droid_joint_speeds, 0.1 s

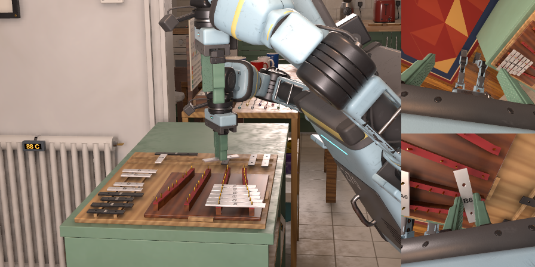R joints 128 80 -78 132 102 -102 41, 367 -353 92, 0 -1 -100, 22 -97 1, 19. L joints 165 25 -90 76 -55 115 -121, 470 146 366, 0 0 -100, 0 -100 0, 110. Torso joints 325. Base. Camera 679 1368 600, -14 -96 -25, -99 16 -3

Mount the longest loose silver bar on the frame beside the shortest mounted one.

[0.00, -0.68, 0.03, 0.25, 0.12, 0.05, 2.10, 1.00, 0.00, 0.00, 0.00, 0.00, 0.00, 0.00, 0.00, 0.00, 0.000, 0.000, 0.000, 0.00]
